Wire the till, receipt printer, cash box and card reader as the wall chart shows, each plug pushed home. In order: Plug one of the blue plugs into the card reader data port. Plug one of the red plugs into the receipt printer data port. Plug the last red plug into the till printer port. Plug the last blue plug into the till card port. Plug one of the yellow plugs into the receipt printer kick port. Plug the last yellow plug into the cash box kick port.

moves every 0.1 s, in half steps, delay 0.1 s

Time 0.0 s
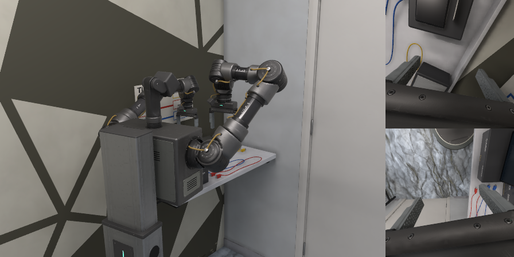C516 R535615650500600500416500554110e578550603 L491648771500600500416500554110e453581722

hold
R500496500 L500496500
R500490500e500490500 L500490500e500490500
R500478500e500478500 L500478500e499478502
R498468499e502466501 L498466499e499466502
R498458499e500458500 L498456499e500458500
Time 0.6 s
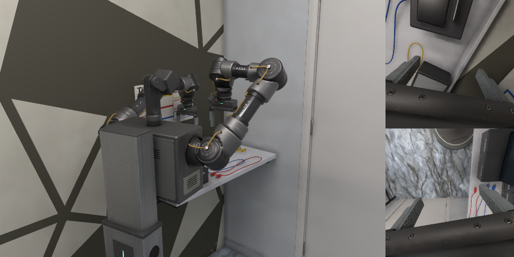C516 R535611650500600500416500554110e578546603 L491643771500600500416500554110e453577721

R498450499e498452499 L500450500e503454497
R500442500e495450496 L500444500e507450495
R500448500e497452497 L500448500e505454497
R500452500e498454499 L500450500e503454497
R500458500e500456500 L500458500e500456500
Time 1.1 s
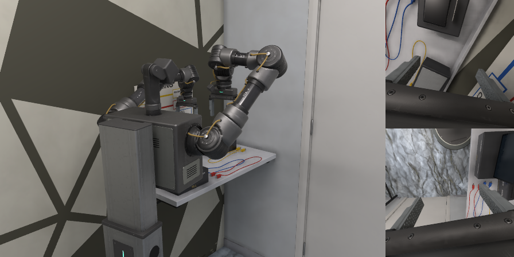C516 R535598650500600500416500554110e577533603 L491630771500600500416500554110e454565721

R500458500e500458500 L500458500e500458500
R500458500e502458501 L500458500e499458502
R500454500e500456500 L500456500e500456500
R500456500e500456500 L500458500e499456502
R498456499e500456500 L500456500e500458500
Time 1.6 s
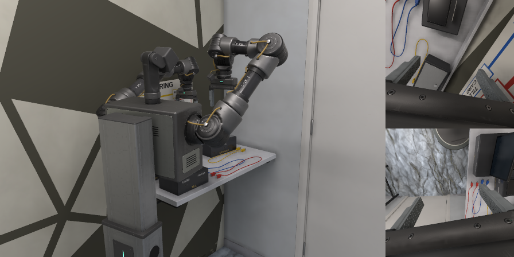C516 R535587650500600500416500554110e577523603 L491620771500600500416500554110e454554721

R498454499e500454500 L500454500e500456500
R500454500e500456500 L500454500e500456500
R500454500e500456500 L501454498e500454500
R500456500e500456500 L501454498e500456500
R500458500e500456500 L500458500e499456502
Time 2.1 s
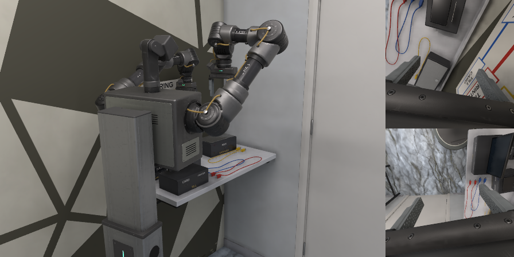C516 R535575650500600500416500554110e577511603 L491608771500600500416500554110e454543721

R500458500e500456500 L500458500e499456502
R500456500e500456500 L498454499e500456500
R498456499e500458500 L498456499e500458500
R498458499e500458500 L500458500e500458500
R500462500e503460503 L500462500e497458503
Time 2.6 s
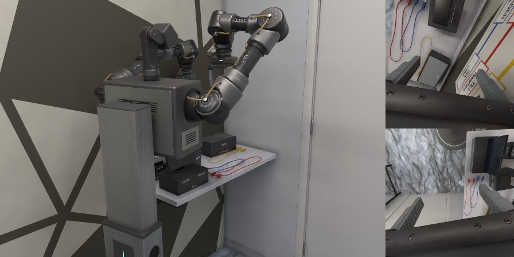C516 R535564650500600500416500554110e577500603 L491597771500600500416500554110e454532721

R500470500e506462505 L500468500e492460506
R500480500e506474502 L499480502e492472506
R500490500e503488500
hold
hold
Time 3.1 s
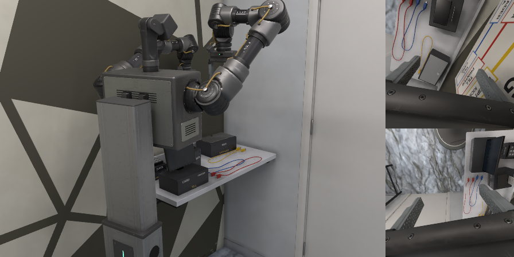C516 R535560650500600500416500554110e578495603 L491593771500600500416500554110e453526722

hold
hold
hold
B500500495
R500500500 B500500487
L501498498 B500500476
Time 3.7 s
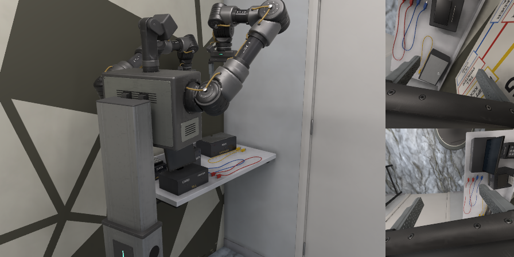C516 R536560649500600500417500556110e578495601 L493593771500600500417500556110e455526722

L505498497 B500500467
R504500495 B500500458
B500500450
L503498497 B500500442
R500498497 B500500434
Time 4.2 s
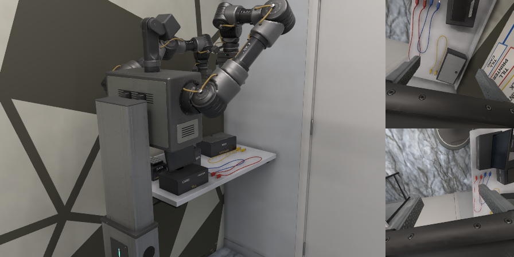C516 R543560635500600500427500568110e577495582 L521593762500600500427500568110e475526720

B500500429
B500500424
L501498496 B500500421
B500500418
B500500416
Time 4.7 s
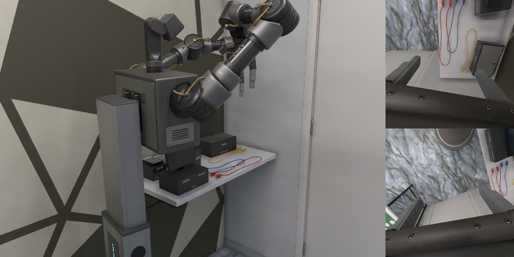C516 R551560609500600500448500586110e569495549 L565593737500600500448500586110e508526709

L500500500 B500500414
B500500416
B500500416
L498498499 B500500421
B500500424
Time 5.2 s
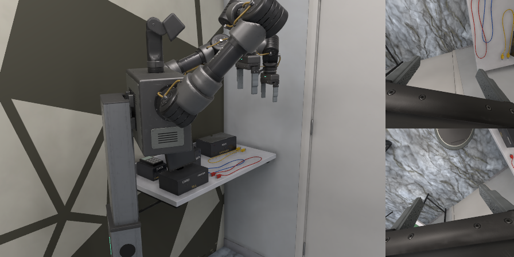C516 R550560579500600500476500597110e549495516 L602593697500600500476500597110e540526688

B500500431
L497498503 B500500437
B500500444
L499500504 B500500452
R500500503 B500500460
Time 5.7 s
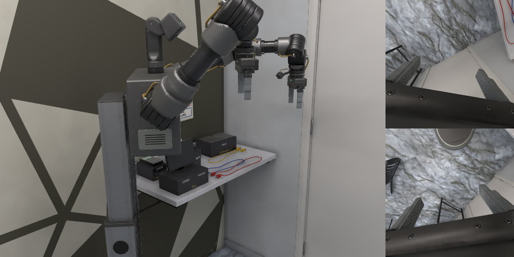C516 R544560559500600500498500600110e530495498 L621593663500600500498500600110e558526667

B500500469
L497500503 B500500478
L499500504 B500500488
R500500506 L499500507
hold
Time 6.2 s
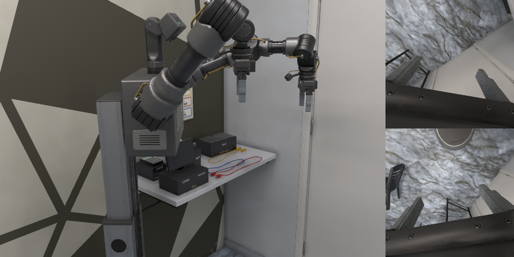C516 R542560553500600500505500600110e523495493 L625593651500600500505500600110e563526660

hold
hold
hold
hold
R498522506500510500496e504504501 L487508497500504500500
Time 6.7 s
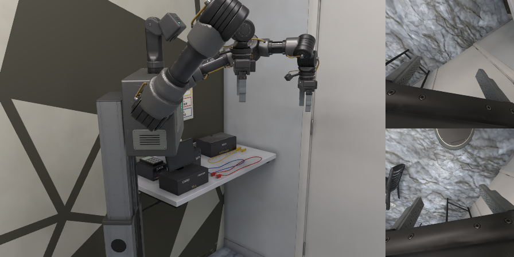C516 R542560553500600500505500600110e523495493 L625593652500600500505500600110e563526660

R494548516500522500490e509506502 L474516496498508499500e484480566
R492578527500534500500e516508512 L462526498494512498500e477474592
R489594533500540500485e535518520 L454530497493516496500e473480594
R491608535500546500500e556536530 L447534493493518496500e477494589
R493616532502550501493e570550538 L444536488493520496500e478504582
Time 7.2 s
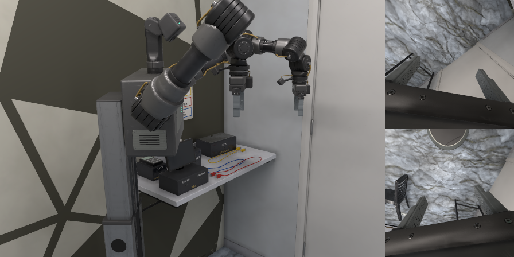C516 R540579559500600499534500594093e530499497 L615599651502600497516503599110e559522680

R499618531503552500500 L444540485493520496500
R499614534501552498493 L444542485493520496500
R494616537500554500500 L442542487493520499500
R490614539500552500492 L443540489493518499500
R491618537501552498500e560582571 L444538491493518496500
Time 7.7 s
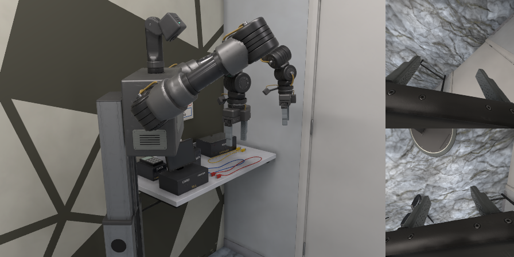C516 R539609568500600499572501569071e549516512 L601610648503599490533508594110e555527697

R497620534501552498493e553588570 L444536488493520496500
R496620531501552498500e548596566 L442536487494520498500
R493620532501552498493e542604564 L441538488494520498500
R492618530501552498500e533604559 L441540485493520496500
R490616529500552500493 L439540484491520498500
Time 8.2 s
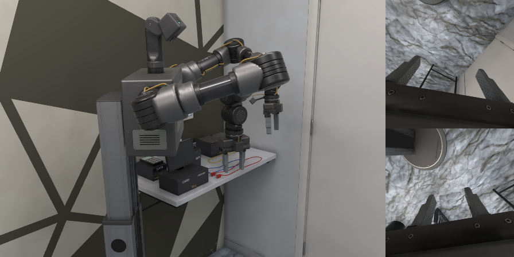C516 R538639576500600500595500530057e561540529 L586619645505599484549512586110e552533707

R492612530500552500500 L440542487493520499500e493524526
R492608533501552498493 L441542491494520498500e493524523
R493602532501550498500 L444538491494518498500e493524523
R492596530501544498497 L450532490494516498500e494524519
R494580524498536499500 L461526493494514498500
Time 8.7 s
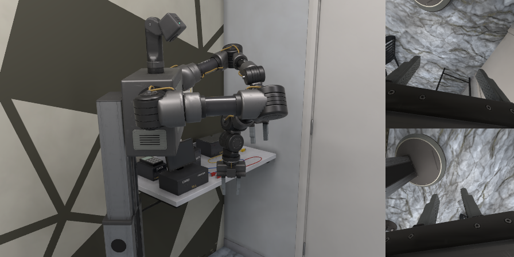C516 R536667585500600500599500486040e563566540 L572629643504597478563515576110e551539712

R500562518498526499500 L473522495496510499500
R502534510501514498500
L496504499500502500500
hold
R500498500500500500500 L498500499
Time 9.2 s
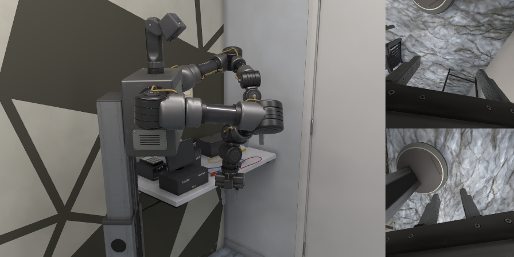C516 R536675587500600500597500474040e562574542 L569632642504597476567516573110e551541714

hold
hold
R500500500 B502500500
B508500500
B516500500
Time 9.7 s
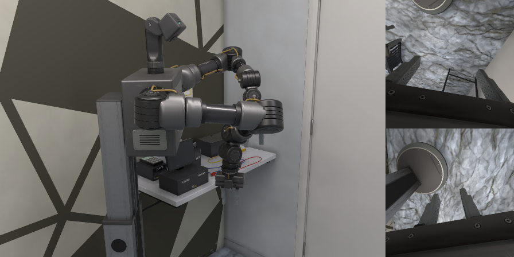C516 R537675587500600500597500474040e564574542 L569632643504597476567515573110e552541714

B525500500
B533500500
B542500501
B548500501
B555500501
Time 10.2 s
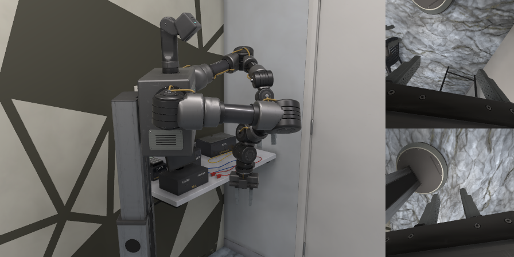C516 R555675586500600500597500474040e582574542 L588632642504597476566515573110e570541713

B560500501
B565500501
B569500501
B572500501
B573500501
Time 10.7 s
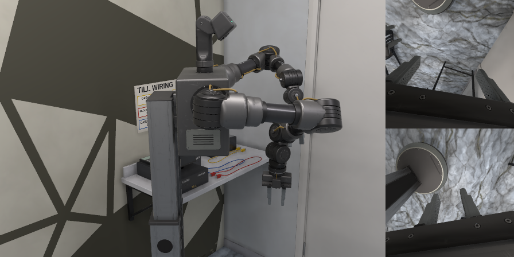C516 R590675585500600500597500475040e616574540 L622632640504597476566516573110e604541711

B573500501
B572500502
B570500502
B566500501
B563500501
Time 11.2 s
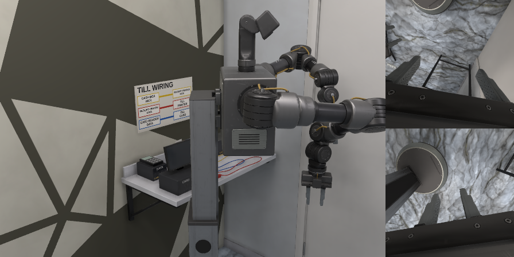C516 R627675583500600500597500475040e653574539 L659632639504597476566516574110e640541710

B558500501
B552500501
B545500501
B538500501
B530500500
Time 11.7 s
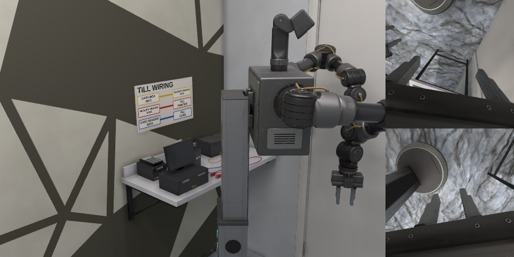C516 R653675583500600500597500475040e680574538 L685632638504597476566516574110e666541709

B521500500
B511500500
hold
B501500503
B500500507
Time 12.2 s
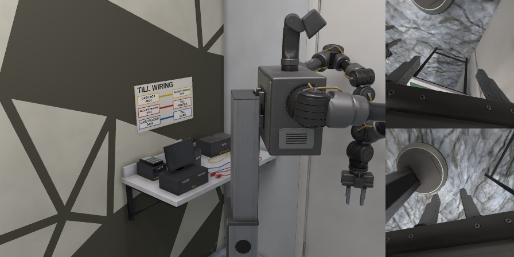C516 R659675582500600500597500476040e686574538 L690632638504597476565516574110e671541709

B500500512
B501500516
B502500521
B501500526
B501500530
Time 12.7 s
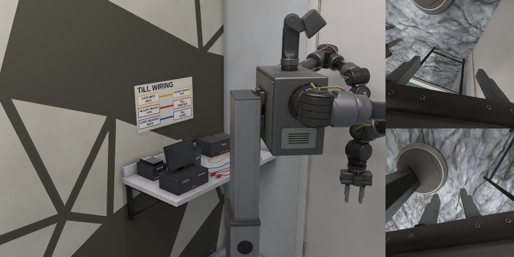C516 R660675588500600500598500482040e689574545 L688632645505597476561516578110e664541715

B502500534
B503500538
R502500501 B502500542
B502500546
L499500502 B503500549
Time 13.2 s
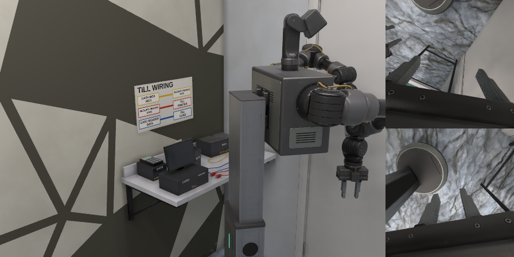C516 R660675599500600500600500496040e695574561 L680632660509597477549516586110e647541726

B504500554
B504500556
L499500502 B503500560
B503500565
B504500566
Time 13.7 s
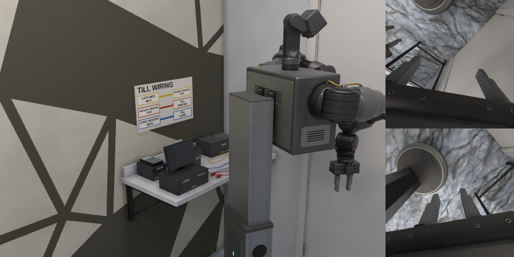C516 R658675617500600500599500517040e701574587 L664632681513597480530516594110e618541738

B505500571
B505500573
B504500575
B504500578
B505501581
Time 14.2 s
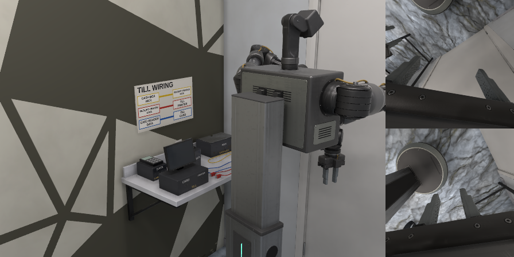C516 R650675637500600500591500542040e699574620 L639632701518597484504516599110e580541744

B505501583
R499500502 B505501584
B505501586
B506501588
B505501587
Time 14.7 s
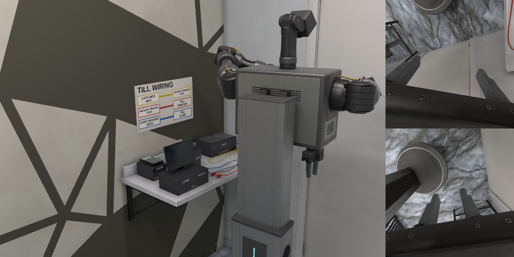C516 R635675658500600500574500568040e687574656 L606632715522597490474516595110e536541737

B505501591
B505501590
B506501590
B505501591
B505501590
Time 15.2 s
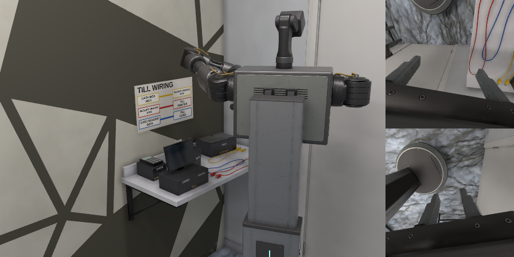C516 R613675673500600500548500588040e662574688 L566632718524597498445516582110e493541716

B505501592
B506501591
B505501590
L498500499 B505501589
B505501587
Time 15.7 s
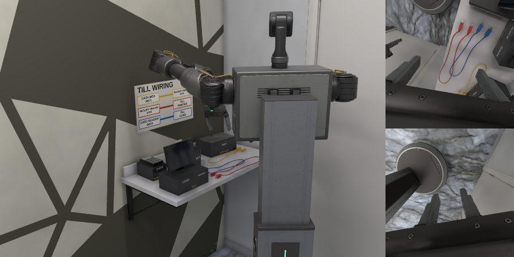C516 R586675681500600500516500599040e628574711 L528632707524597506421516559110e459541682

B505501587
B504501584
B504501584
B505501584
B505501580
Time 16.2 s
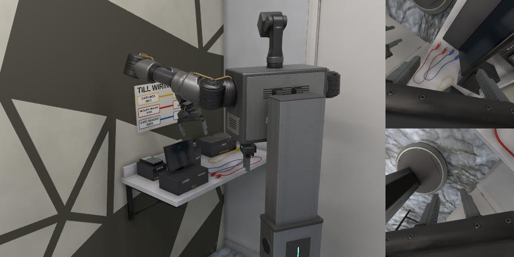C516 R561675679500600500485500599040e591574721 L497632687521597513407516532110e439541642

B504501579
B504501574
B504501574
L503498500 B504501571
B503501567
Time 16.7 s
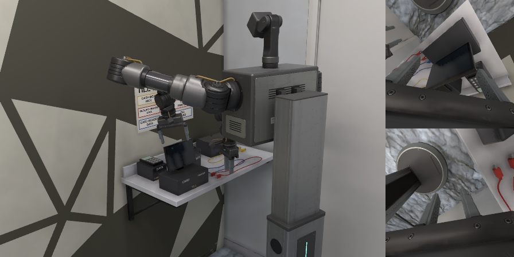C516 R539675672500600500459500591040e557574720 L476632661516597518401516505110e432541602

B503501564
B503501561
R503500500 B503501558
B503501555
B503501550
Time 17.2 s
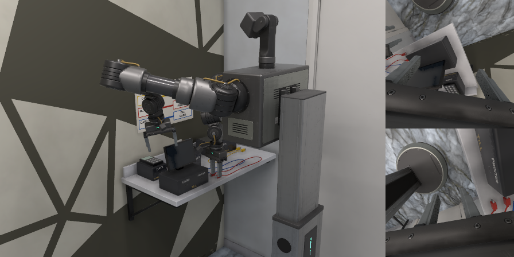C516 R524675661500600500440500580040e531574713 L465632638512597521403516484110e435541570

L502500501 B502501546
B502501543
B502501539
B502501536
B501501531
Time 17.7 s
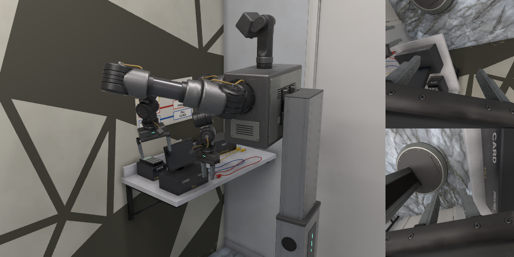C516 R515675653500600500428500570040e514574705 L460632620509597523406516469110e441541550

B501501527
B501501522
B501501518
R502500504 L500500503 B500501513
B500501509
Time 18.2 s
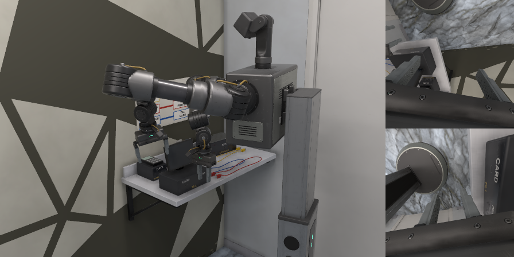C516 R512675648500600500423500564040e507574700 L459632611507597523409516462110e445541539

hold
hold
hold
R513490525500500500503 B500500500
R525480554500500500496
